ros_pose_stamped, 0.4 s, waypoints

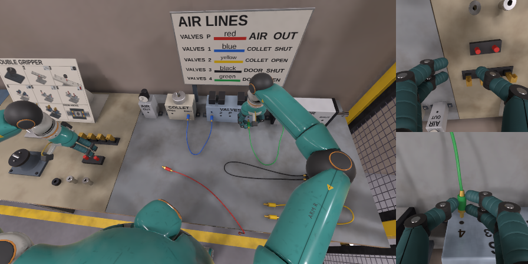R 570 -272 61, 5 1 -100, -6 100 1, 8, tips 0 -13 146, 12 13 146, -12 12 146. L 349 321 159, 8 -1 -100, 16 99 0, 40, tips 0 29 145, 12 -28 147, -12 -28 146. Base. Camera 106 -171 732, 51 14 -85, 13 -99 -8
right_pose: {position: {x: 0.5702, y: -0.2723, z: 0.0613}, orientation: {x: -0.032, y: 0.999, z: 0.006, w: 0.024}}
right_gripper: {position: 0.0085}
right_thumb: {thumb_x: 0.0000, thumb_y: -0.0133, thumb_z: 0.1460}
right_index: {index_x: 0.0115, index_y: 0.0128, index_z: 0.1463}
right_middle: {middle_x: -0.0115, middle_y: 0.0118, middle_z: 0.1462}
left_pose: {position: {x: 0.3493, y: 0.3206, z: 0.1592}, orientation: {x: 0.082, y: 0.996, z: -0.004, w: 0.042}}
left_gripper: {position: 0.0398}
left_thumb: {thumb_x: 0.0000, thumb_y: 0.0290, thumb_z: 0.1452}
left_index: {index_x: 0.0115, index_y: -0.0279, index_z: 0.1466}
left_middle: {middle_x: -0.0115, middle_y: -0.0279, middle_z: 0.1465}
base: {forward: 0.0000, left: 0.0000, turn_left: 0.000}

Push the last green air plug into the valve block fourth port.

right_pose: {position: {x: 0.5701, y: -0.2722, z: 0.0603}, orientation: {x: -0.032, y: 0.999, z: 0.009, w: 0.020}}
right_gripper: {position: 0.0000}
right_thumb: {thumb_x: 0.0000, thumb_y: -0.0082, thumb_z: 0.1440}
right_index: {index_x: 0.0115, index_y: 0.0083, index_z: 0.1446}
right_middle: {middle_x: -0.0115, middle_y: 0.0088, middle_z: 0.1452}
left_gripper: {position: 0.0397}
left_thumb: {thumb_x: 0.0000, thumb_y: 0.0291, thumb_z: 0.1452}
left_index: {index_x: 0.0115, index_y: -0.0284, index_z: 0.1465}
left_middle: {middle_x: -0.0115, middle_y: -0.0276, middle_z: 0.1464}
